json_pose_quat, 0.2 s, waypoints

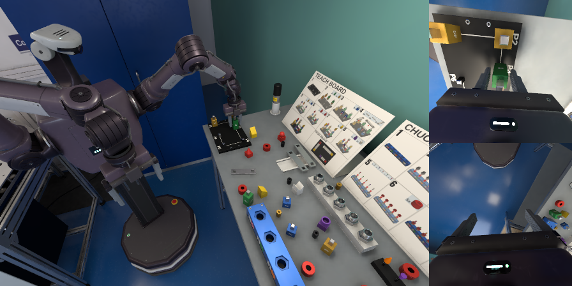R 443 4 258, 0 0 -100, 0 100 0, 110. L 216 587 48, -1 0 -100, 43 90 0, 44. Base. Camera 873 -19 707, -62 43 -66, 64 76 -11
{"right": {"position": [0.443, 0.004, 0.258], "rotation": [0.001, 0.000, -1.000, 0.001], "gripper": 0.110}, "left": {"position": [0.216, 0.587, 0.048], "rotation": [0.003, -0.222, -0.975, 0.002], "gripper": 0.044}, "base": [0.000, 0.000, 0.000]}

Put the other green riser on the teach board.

{"left": {"position": [0.216, 0.587, 0.059]}}
